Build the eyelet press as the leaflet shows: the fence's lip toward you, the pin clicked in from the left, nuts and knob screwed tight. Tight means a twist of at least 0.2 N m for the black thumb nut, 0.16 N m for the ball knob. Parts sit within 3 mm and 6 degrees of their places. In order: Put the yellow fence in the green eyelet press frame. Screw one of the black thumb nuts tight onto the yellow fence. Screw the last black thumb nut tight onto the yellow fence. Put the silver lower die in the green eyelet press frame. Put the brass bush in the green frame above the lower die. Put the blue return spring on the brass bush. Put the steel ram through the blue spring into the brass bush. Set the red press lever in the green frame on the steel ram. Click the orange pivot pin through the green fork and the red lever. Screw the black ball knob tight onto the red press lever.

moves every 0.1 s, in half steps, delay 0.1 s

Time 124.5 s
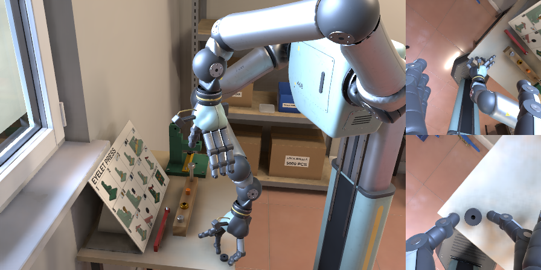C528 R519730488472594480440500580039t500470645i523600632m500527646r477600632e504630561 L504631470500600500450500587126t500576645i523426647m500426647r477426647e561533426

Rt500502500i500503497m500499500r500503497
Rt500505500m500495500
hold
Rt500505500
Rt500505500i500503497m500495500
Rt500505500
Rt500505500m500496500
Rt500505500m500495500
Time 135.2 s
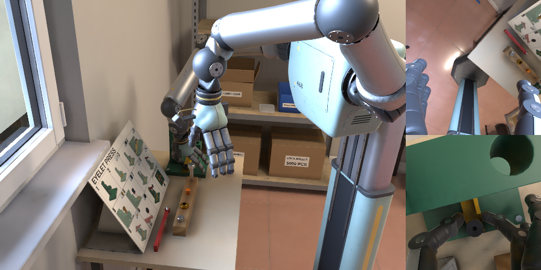C528 R484724613511594531595500469026t500478644i523583643m500521646r477583642e506607633 L504631470500600500450500587126t500576645i523426647m500426647r477426647e561534426

R484498473i500512492r500512492
R489498460499500502500
R494496456m500491498
R521498465i500501499m500488498
R548498478m500489498e501498502
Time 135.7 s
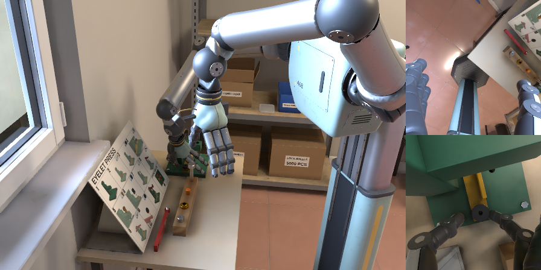C528 R481724605510594531595500469029t500477644i523598633m500524647r477597633e504608628 L504631470500600500450500587126t500576645i523426647m500426647r477426647e561534426

R546498501i500502498m500498500r500502498
R526496524i500503497m500501500r500503497
R520498540t500503500m500503501
R516500548t500507499
R491502540t500511499
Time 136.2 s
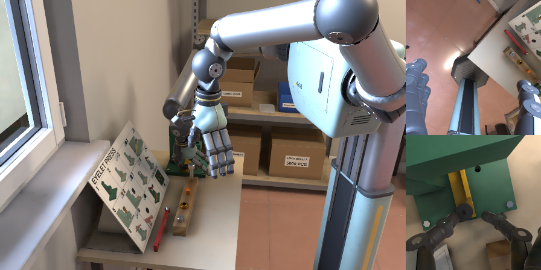C528 R488724608509595531595501469034t500469646i523600631m500520646r477600631e507606634 L504631470500600500450500587126t500576645i523426647m500426647r477426647e561534425

R461500524t500512498m500501500
R459498495t500505499i500501500r500501500
R475498472t500501500i500501499
R487498462t500498500m500496499r500501500
R494496456m500492498
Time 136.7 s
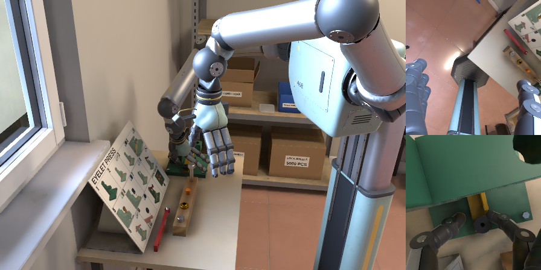C528 R482724610511594532595499469033t500479645i523602630m500530648r477602630e504607630 L504631470500600500450500587126t500576645i523426647m500426647r477426647e561534426

R521496465i500503497m500488497
R548498480i500504496m500490497r500501499
R547498503i500504496m500498499
R528498525i500504496m500501501
R520500540i500504496m500503501r500502498
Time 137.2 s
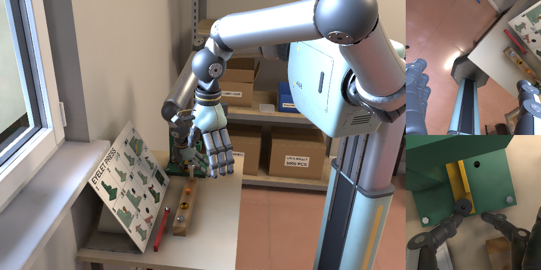C528 R487724604509595531595501469028t500473645i523598633m500519645r477601631e505608631 L504631470500600500450500587126t500576645i523426647m500426647r477426647e561534425

R514500550t500506499i500504496
R491500540t500511498e502492506
R461500524t500511498
R459498495t500504499i500506494
R478498473t500501500
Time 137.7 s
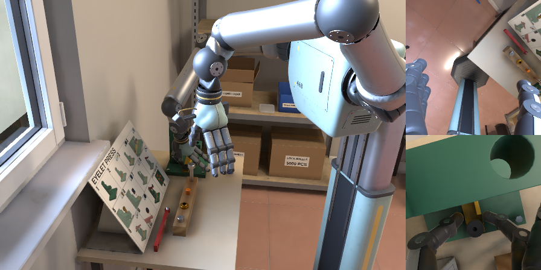C528 R483724613510595531595500468028t500478645i523598633m500524647r477601631e506606632 L504630471500600500450500587126t500576645i523426647m500426647r477426647e561534426

R487498462t500498500m500496499
R494498456i500504496m500492499
R521498465m500488498
R548498480m500490498
R545498504m500498499
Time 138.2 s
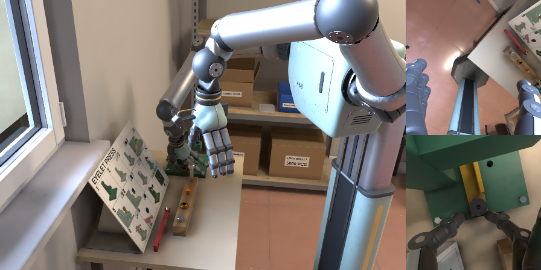C528 R484724604510594531595500469026t500477644i523598633m500521647r477601631e504608629 L504631470500600500450500587126t500576645i523426647m500426647r477426647e561534426

R526496524m500501500
R520498540t500503500i500504496
R519500546t500507500m500502501
R517500531t500511499
Rt500512498
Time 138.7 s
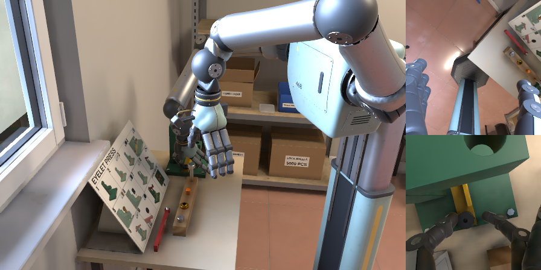C528 R489724611510594531595500469032t500471646i523598633m500521647r477601631e508607635 L504631470500600500450500587126t500576645i523426647m500426647r477426647e561534425

Rt500510498i500504496
R501498496
Rt500507498
R497498497t500506498
R472498504i500504496
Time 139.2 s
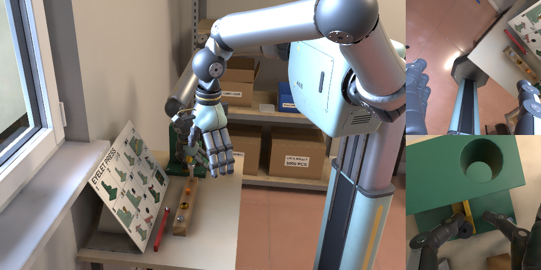C528 R489724612511594532595500468025t500478645i523598633m500521647r477601631e508607635 L504631470500600500450500587126t500576645i523426647m500426647r477426647e561534426

R452498505t500504498
R460496491t500500499
R478498475t500496501
R487498460t500495501i500504496
R496498457m500491498
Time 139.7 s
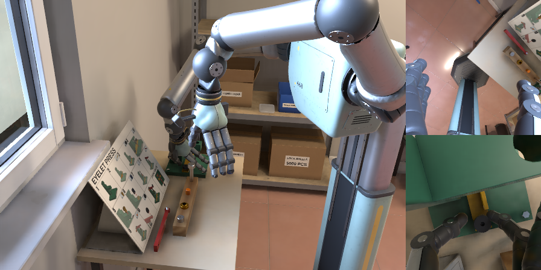C528 R482724610511594532595499469031t500481644i523597634m500530649r477601631e504608630 L504631470500600500450500587126t500576645i523426647m500426647r477426647e561534426

R524498466t500497501m500488497e492500486
R549498482
R545496506i500504497m500498500
R526496526m500501500
R520500542
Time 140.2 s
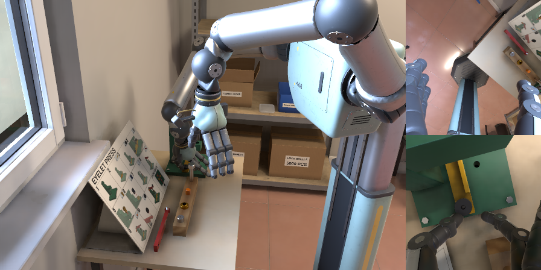C528 R487724604509595531595501469029t500473646i523598633m500519646r477601631e505607631 L504631470500600500450500587126t500576645i523426647m500426647r477426647e561534425

R512502551t500507498i500504496m500502500
R488502539t500511498
R460498520t500511498i500504497
R460496493t500504499
R477498471t500500501m500499500
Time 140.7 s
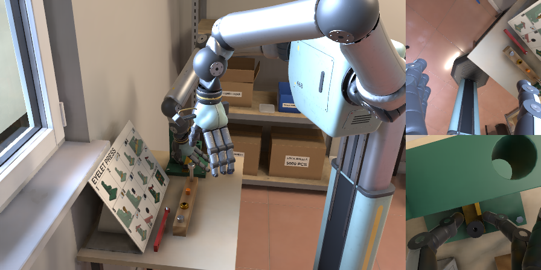C528 R483724613510595531595500468028t500478645i523600631m500524647r477601631e506607633 L504630471500600500450500587126t500576645i523426647m500426647r477426647e561534426

R487498460t500498500i500501499
R496496457m500491498
R524498468t500499500m500488498
R551498481
R543498506m500499500
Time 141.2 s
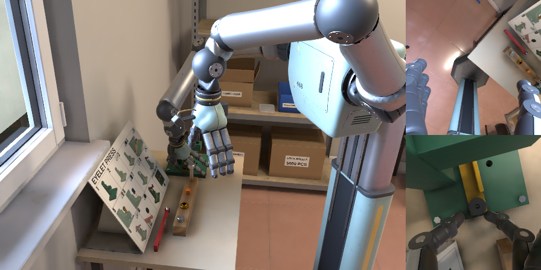C528 R484724604510594531595500469025t500477645i523602629m500520646r477601631e504608629 L504631470500600500450500587126t500576645i523426647m500426647r477426647e561534426

R524498526
R520500542m500502500e510490520
R514500550t500506499e509490518
R488500537t500511498m500501500
R460500520t500511497
